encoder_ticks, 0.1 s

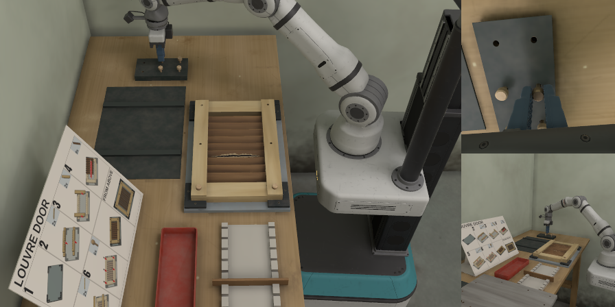R joints 23 46 66 0 68 -27, 674 -267 38, 0 0 -100, 6 -100 0, 13. Torso joints 380. Base. Camera 374 1135 1175, 3 -66 -75, -100 -5 0
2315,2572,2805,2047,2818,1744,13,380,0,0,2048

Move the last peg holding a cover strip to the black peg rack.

2314,2574,2806,2048,2815,1745,0,380,0,0,2048
